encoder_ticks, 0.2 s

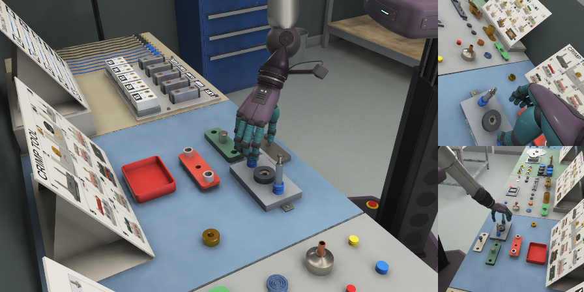R joints 4 70 33 107 7 -18 -59, 461 258 890, 0 0 -100, 59 80 0, 64, tips 15 7 124, 21 86 125, 4 87 126, -13 87 122, -27 89 109. Torso joints 860. Camera 580 995 1401, -2 -83 -56, -100 5 -4
2097,2840,2422,3262,2129,1842,1374,64,15,7,124,21,86,125,4,87,126,-13,87,122,-27,89,109,860

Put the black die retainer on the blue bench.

2112,2938,2426,3212,2067,1838,1333,64,15,8,124,21,87,125,4,87,126,-13,87,122,-27,88,109,860
